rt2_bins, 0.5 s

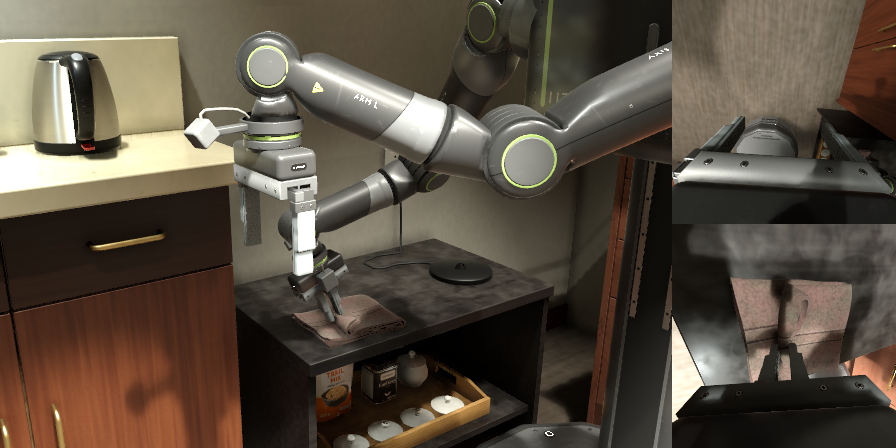R 248 -498 500, -36 2 -93, -93 -1 36, 14. L 593 -92 826, 0 0 -100, 0 -100 0, 110. Camera 939 556 1083, -53 -80 -30, -83 55 0

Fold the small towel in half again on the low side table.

0 136 127 128 127 118 128 186 128 128 128 128 128 128 0
